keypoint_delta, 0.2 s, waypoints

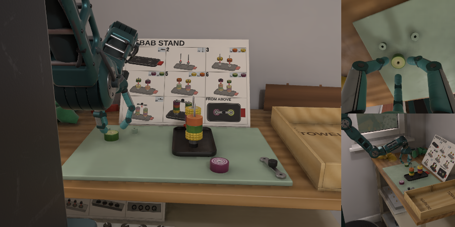R -162 277 826, 0 100 0, 65 0 -76, 48, tips 0 -33 152, 28 16 153, -28 16 152. Camera 331, 0 28 96, 100 0 0

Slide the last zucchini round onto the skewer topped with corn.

R500504500t500500500i500500500m500500500
